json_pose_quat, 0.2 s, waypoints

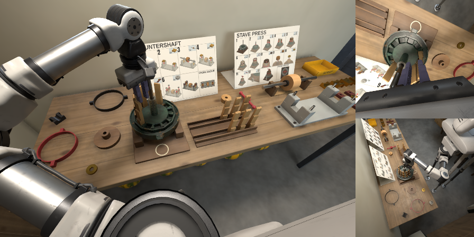R 657 -8 1071, -1 0 -100, -56 83 0, 18. Base. Camera 244 -20 1417, 63 -17 -76, -26 -96 0
{"arm": {"position": [0.657, -0.008, 1.071], "rotation": [0.004, 0.295, -0.955, 0.000], "gripper": 0.018}, "base": [0.000, 0.000, 0.000]}

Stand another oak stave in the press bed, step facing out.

{"arm": {"position": [0.644, -0.069, 1.067], "rotation": [0.004, 0.377, -0.926, 0.000], "gripper": 0.022}}
